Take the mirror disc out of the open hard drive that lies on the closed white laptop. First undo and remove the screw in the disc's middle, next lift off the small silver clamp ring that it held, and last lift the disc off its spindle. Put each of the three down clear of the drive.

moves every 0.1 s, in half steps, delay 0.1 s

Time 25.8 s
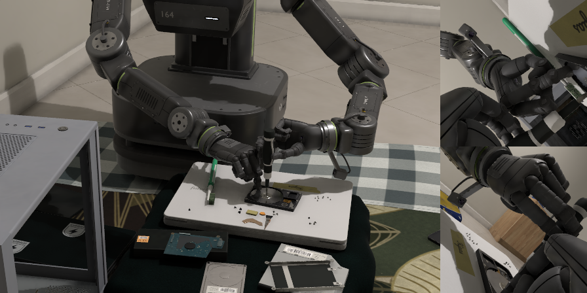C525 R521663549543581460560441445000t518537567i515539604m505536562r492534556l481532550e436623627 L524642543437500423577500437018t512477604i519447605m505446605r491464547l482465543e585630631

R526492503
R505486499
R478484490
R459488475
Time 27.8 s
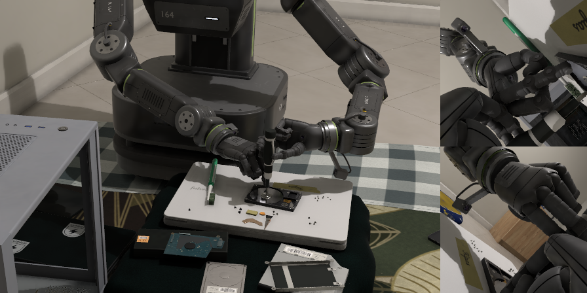C525 R523661550544581460560441446000t518537567i515541605m505536562r492534556l481532550e437624627 L525642543437500423577500437018t513477604i519447605m505446605r491464547l482465543e585630631

R462494483i499499500e463482488
Ri500499500e476490493
Lt505476491i499512495
hold
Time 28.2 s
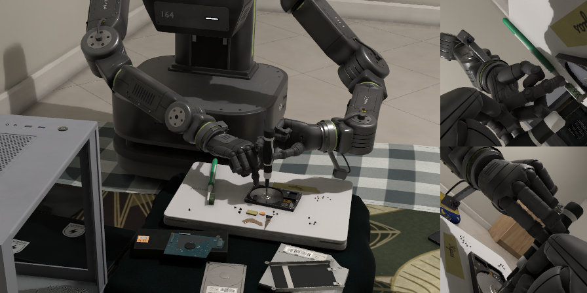C525 R518660548543581460560441446000t518537567i514541605m505536562r492534556l481532550e433621626 L524642543437500423577500437018t512477604i519447605m505446605r491464547l482465543e585630631

hold
R499504497
hold
hold
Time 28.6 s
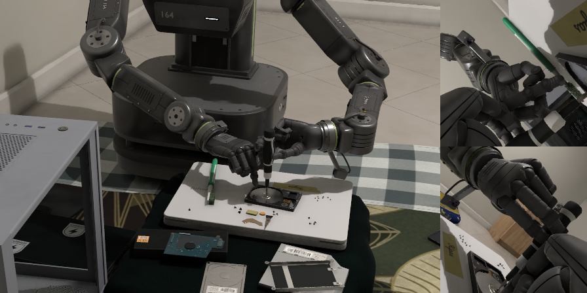C525 R518660548543581460560441445000t518537567i515540604m505536562r492534556l481532550e432621625 L524642543437500423577500437018t513477604i520447605m505446605r491464547l482465543e585630632

hold
hold
hold
hold
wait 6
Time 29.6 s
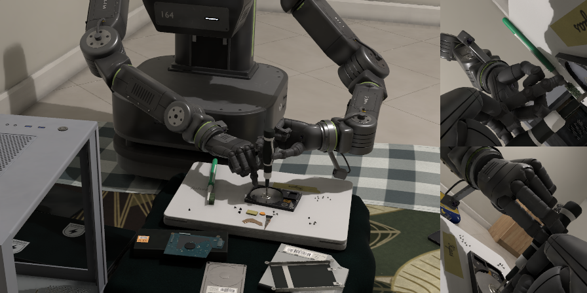C525 R518660548543581460560441445000t518537567i515540604m505536562r492534556l481532550e432621625 L524642543437500423577500437018t513477604i520447605m505446605r491464547l482465543e585630631

hold
hold
hold
hold
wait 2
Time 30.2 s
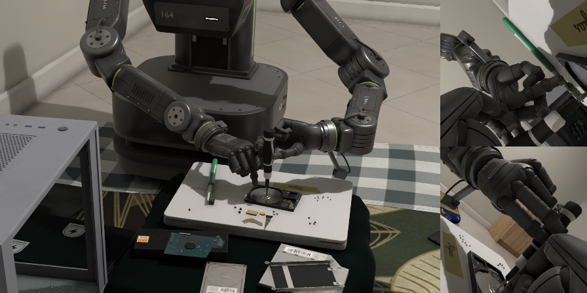C525 R518660548543581460560441445000t518537567i515540604m505536562r492534556l481532550e432621625 L524642543437500423577500437018t513477604i520447605m505446605r491464547l482465543e585630631

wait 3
R510512462
R514520427
R511518424500502500500
R501512445
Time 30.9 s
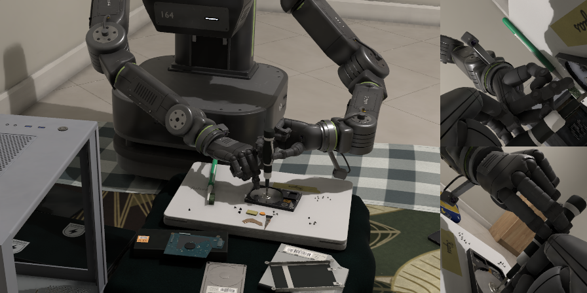C525 R520663543544581462560442445000t518537567i515540604m505536562r492534556l481532550e444613622 L524642543437500423577500437018t513477604i520447605m505446605r491464547l482465543e585630632

R491508479
R489510507
R489508524500500500500
R494504531
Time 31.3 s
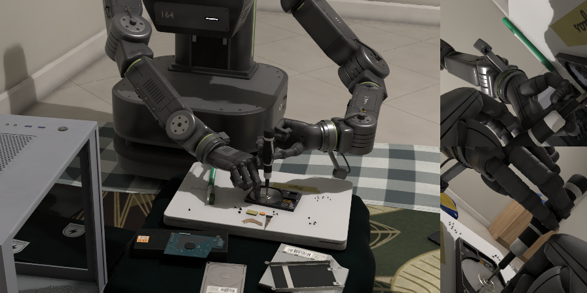C525 R518663540543581460559441445000t518537567i514541605m505536562r492534556l481532550e443614622 L524642543437500423577500437018t513477604i520447605m505446605r491464547l482465543e585630631

R502504533
R510502531
R519504527
R523502520i500499500
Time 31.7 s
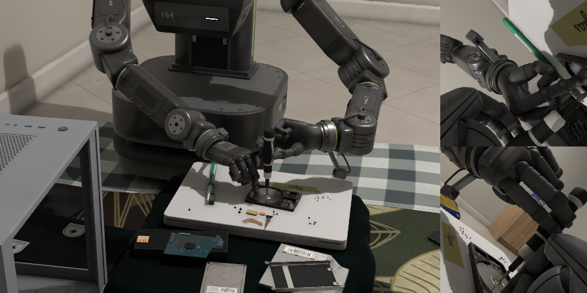C525 R519663546543581460560442445000t518537567i514541605m505536562r492534556l481532550e436621625 L524642543437500423577500437018t513477604i520447605m505446605r491464547l482465543e585630631

R516496516i500499500e493520512
R504488509
R481486485
R471492458
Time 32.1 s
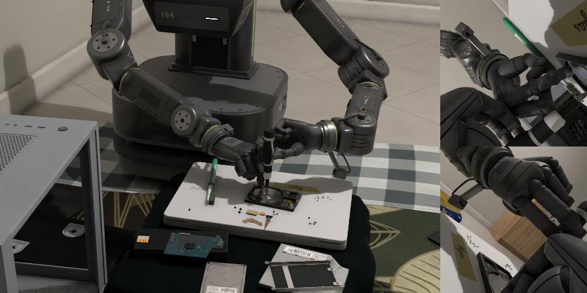C525 R521662549543581460560442445000t518537567i515540604m505536562r492534556l481532550e436623627 L524642543437500423577500437018t513477604i520447605m505446605r491464547l482465543e585630631

R481504436 Lt505476491i498513495m500509497
R501510429
R511514444
R507514463
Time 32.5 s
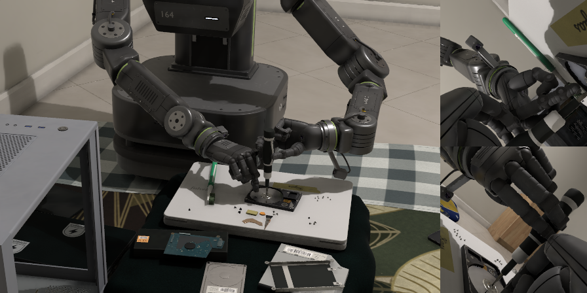C525 R519662541543581461560442445000t518537567i515539604m505536562r492534556l481532550e445612622 L524642543437500423577500437018t513477604i520447605m506446605r491464547l482465543e585630632

R497516489
R490512510
R491508525
R494504531
